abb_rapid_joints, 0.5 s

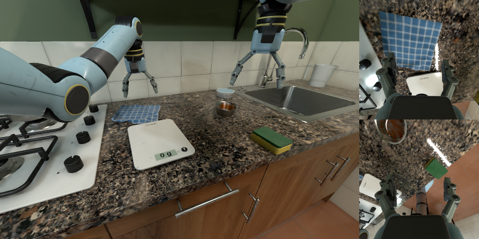R joints 87 -22 10 -2 -96 22, 642 6 170, 0 0 -100, 0 -100 0, 104. L joints 52 20 67 13 -110 25, 613 417 98, 13 4 -99, 56 -83 4, 100. Torso joints 494. Head 24 29. Camera 155 37 289, 80 36 -48, 41 -91 0
T_ROB_R: MoveAbsJ [87.2,-21.9,10.4,-1.5,-96.5,21.8], vmax, fine, tool0;
T_ROB_R: g_MoveTo 104.0;
T_ROB_L: MoveAbsJ [51.6,19.7,66.7,12.9,-110.3,25.1], vmax, fine, tool0;
T_ROB_L: g_MoveTo 99.6;
Set_torso [493.9];
Set_head [24.2,28.7];

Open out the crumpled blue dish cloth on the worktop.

T_ROB_R: MoveAbsJ [87.1,-22.0,10.4,-1.6,-96.5,21.8], vmax, fine, tool0;
T_ROB_L: MoveAbsJ [50.4,23.8,63.0,16.5,-108.5,19.8], vmax, fine, tool0;
T_ROB_L: g_MoveTo 28.2;
